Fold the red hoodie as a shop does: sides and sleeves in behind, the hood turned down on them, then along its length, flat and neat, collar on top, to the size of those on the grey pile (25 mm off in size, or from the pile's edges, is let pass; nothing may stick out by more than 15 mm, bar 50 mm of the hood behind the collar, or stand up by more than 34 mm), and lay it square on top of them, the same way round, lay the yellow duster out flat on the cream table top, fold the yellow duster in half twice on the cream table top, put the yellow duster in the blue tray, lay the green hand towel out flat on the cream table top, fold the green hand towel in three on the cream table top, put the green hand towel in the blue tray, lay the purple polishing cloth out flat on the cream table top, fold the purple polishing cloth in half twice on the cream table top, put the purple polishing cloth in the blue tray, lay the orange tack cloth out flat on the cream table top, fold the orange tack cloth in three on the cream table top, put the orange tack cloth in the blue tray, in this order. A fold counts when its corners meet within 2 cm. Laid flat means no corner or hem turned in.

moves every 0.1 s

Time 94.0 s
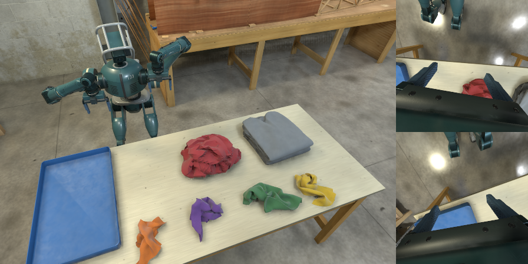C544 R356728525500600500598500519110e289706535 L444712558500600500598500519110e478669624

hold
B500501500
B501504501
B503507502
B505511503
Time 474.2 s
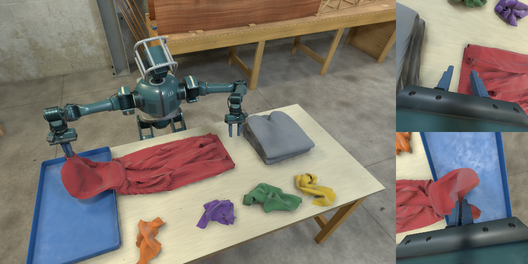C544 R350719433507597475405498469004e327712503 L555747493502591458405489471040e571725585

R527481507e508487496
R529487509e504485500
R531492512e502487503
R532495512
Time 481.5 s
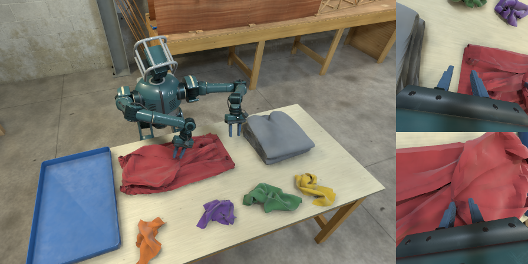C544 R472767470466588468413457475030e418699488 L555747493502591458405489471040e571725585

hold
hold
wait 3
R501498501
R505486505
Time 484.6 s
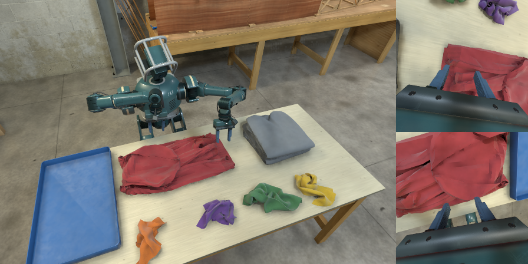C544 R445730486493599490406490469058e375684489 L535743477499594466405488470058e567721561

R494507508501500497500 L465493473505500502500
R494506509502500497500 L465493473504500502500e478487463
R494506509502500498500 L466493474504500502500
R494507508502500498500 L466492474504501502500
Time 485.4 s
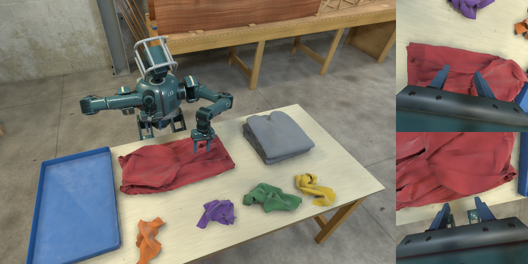C544 R440735493500600494405498468058e365688489 L506736455493598479406487469058e541711528

L480495485502500501500
hold
hold
R500500500
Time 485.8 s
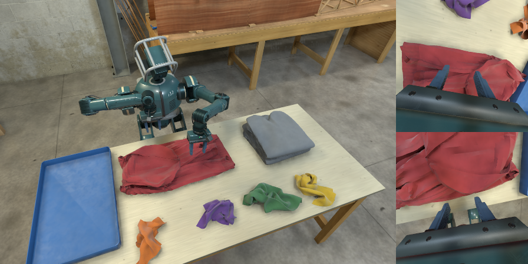C544 R439736494502600495405500468058e364689489 L501735451493598481406487469058e535709524

hold
B500497500
B500492501
B500487501
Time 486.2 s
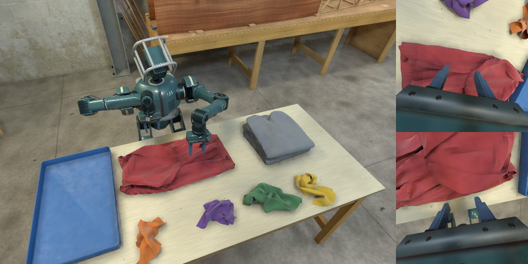C544 R437736493501600495405500468058e362689488 L499735450492598481406487469058e534709524

B500482501
B500477501
B500472502
B500469502
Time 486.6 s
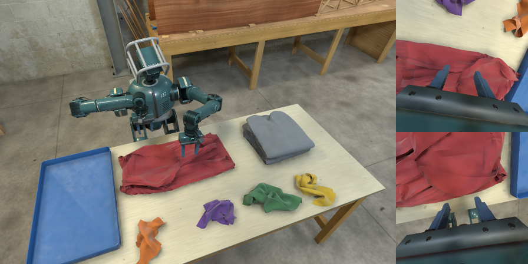C544 R427736490501600495405500468058e354689485 L489735447493598481406487468058e525709521

B500467503
B500466503
B500465502
B500466502
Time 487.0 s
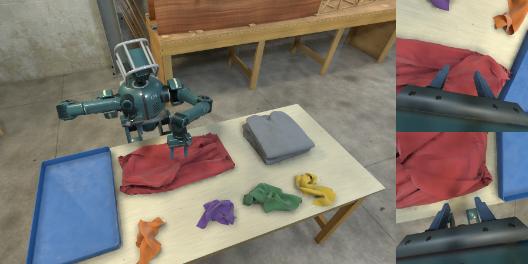C544 R413736485502600495406500467058e340689480 L476735443493598481406487467058e511709517

B500466502
B500468502
B500471502
B500476502
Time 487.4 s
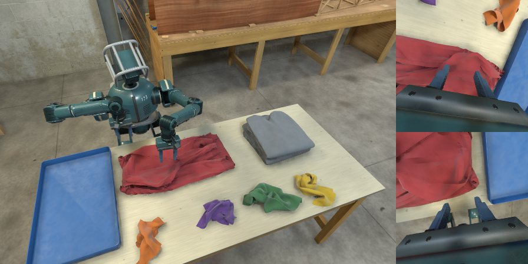C544 R400736481502600495406500466058e327689475 L463735439493598481407487467058e497709513

B500480502
B500484501
B500490501
B500495500
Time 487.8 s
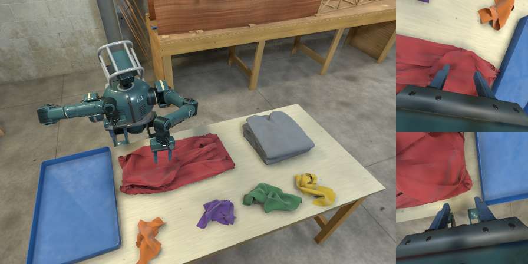C544 R395736479502600495406500466058e320689472 L458735437493598481407487466058e491709512

hold
hold
hold
R499507499 L481507496500500499500
R498514499501500500500 L461514491501500497500
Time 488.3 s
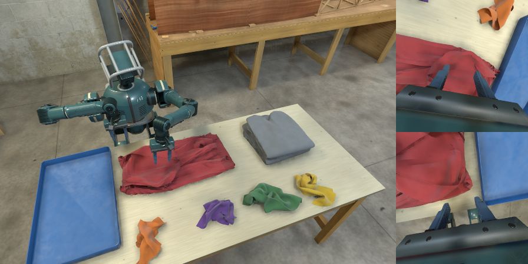C544 R395737479501600495406500466058e320690472 L455736436493598481407487466058e489709510

R497517499502500500500 L453517490501501496500
R498515500 L456516491500500496500
R498515500501501500500 L457516491500500497500
R496516499 L455516491501501497500
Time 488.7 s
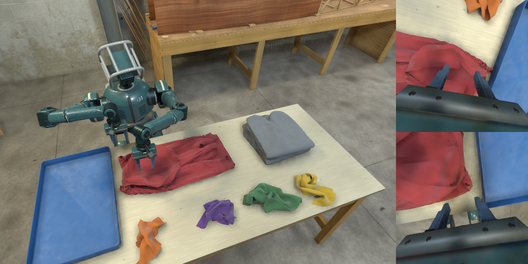C544 R394744479501600497406500467058e319693470 L435744432499598482406493467058e474710502

R496516499501500500500 L454517491501501497500
R497515501502500501500 L454517492500500497500
R498515500 L454517491500500497500
R498515499 L459516491500500497500
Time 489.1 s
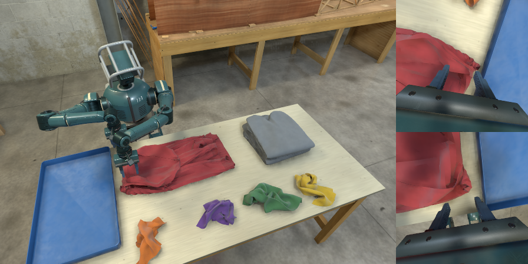C544 R392751479500600499406500467058e318697469 L415751428504599484406498467058e454712497

R498509500501500500500 L475509495
R499502500 L492502498
hold
hold
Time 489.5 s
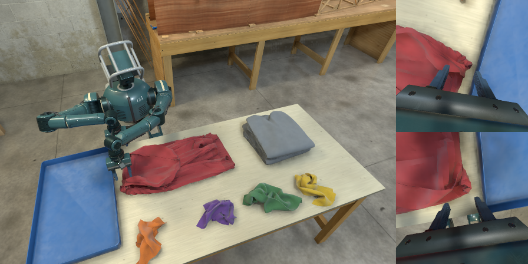C544 R392754479500600500406500467058e317698468 L408754426505599484406499467058e446713497

hold
hold
R497515498500501500505 L500515497500500499505
R494531496 L499530494
R493536496500500500500e495514496 L497537492500500499497
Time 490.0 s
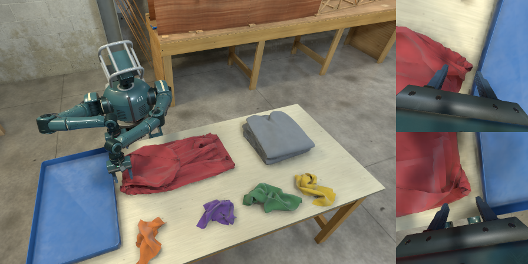C544 R390761478500600500405500468063e316701467 L408760425506599484406500467063e445717496

R494533497499500500497 L497534493
R497526499 L498527496
R499520499 L500521498
R500517500 L501518500
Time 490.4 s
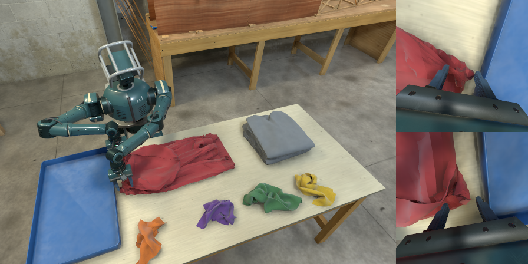C544 R389773477500600499405500468063e315706465 L407773423507598484406501467060e443723496

R499517500 L500517500
R499518500 L500518500
R499517499 L501517499
R500510499 L501511499
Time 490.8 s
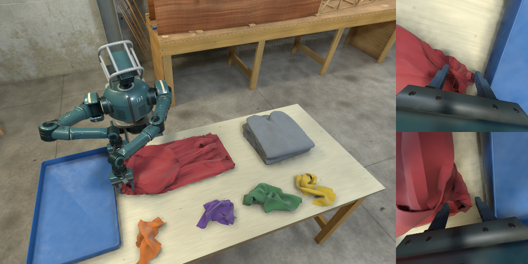C544 R389780477500600499405500468060e316710464 L407779423507598483406501467060e444727495

R500503500
hold
hold
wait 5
R500501499
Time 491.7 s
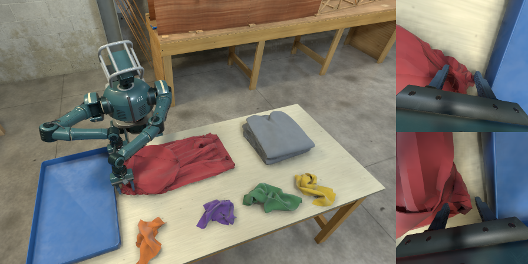C544 R389781477500600499405500468060e316710464 L407780423507598483406501467060e443727495

R500502499501500500485 L501503500501500501490
R503502501 L503503501501500501490
R507501502500500500474 L506503502500500501490
R508500502 L508503503500500501490
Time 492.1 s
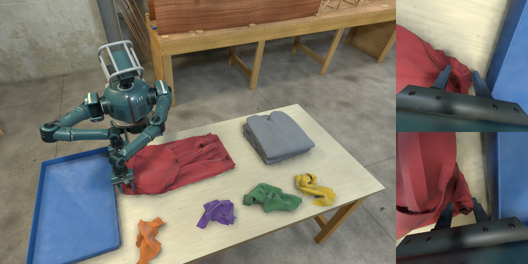C544 R390782477501600500405501468043e318711463 L408780423507598484406501467049e445727495

R508501502500500500490 L509502502500500501490
R508502503500500500490 L508502502500500501490
R508502503500500500490 L509503503500500500490
R507502502500500500490 L509503503500500500490
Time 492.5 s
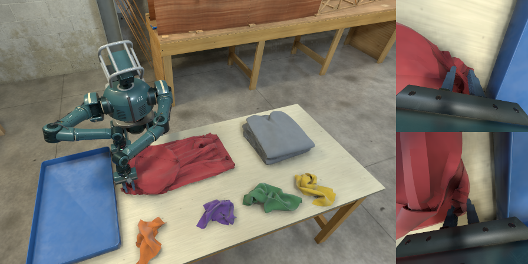C544 R393782478500600500405500468019e322710462 L412780424506598483405500468028e451727495

R506502501500500500491 L508503502501500500490
R504502501500500500493 L505503501501500500490
R502502500500500500494 L502502500500500500490
R500501500500500500495 L501502500500500500493
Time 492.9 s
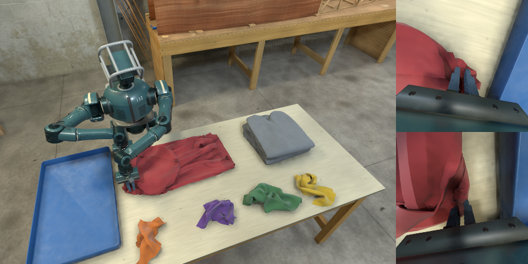C544 R395782479500600499405500468009e324710462 L414780425506598483405500467011e454727495

R500501500500500500495 L501502500501500500494
R500502500501500500495
hold
R500501500
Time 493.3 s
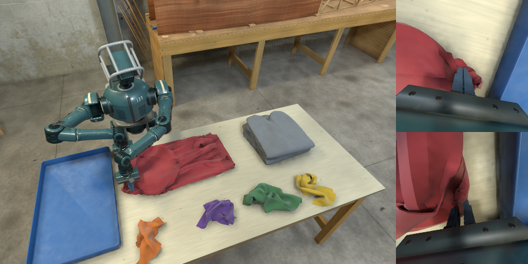C544 R395782479500600500405500468008e324711462 L414780425506599484406501467001e453727495

hold
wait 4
L500493499500500500509
L500484498
L500479498
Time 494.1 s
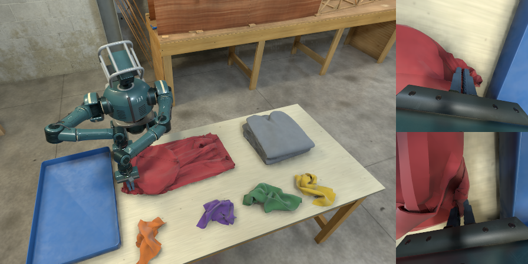C544 R395782479500600500405500468008e324711462 L414777424506599484405501467010e453725495

L500478497499500500540
L502476495497500500540
L504474494495500499540
L506473493494500498532
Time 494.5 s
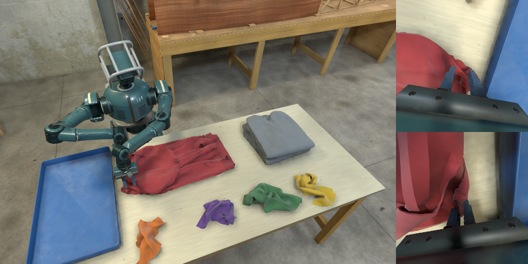C544 R395782479500600500405500468008e324711462 L415766423507598480406500467037e453720496

L506474493494500498500
L503484496
L501495499499500499500
hold
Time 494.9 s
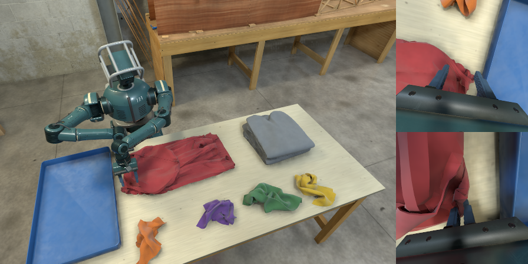C544 R395782479500600500405500468008e324711462 L416759421509596474406500467060e453716497

hold
hold
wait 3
L488511501502500501483
L476521502504500501500
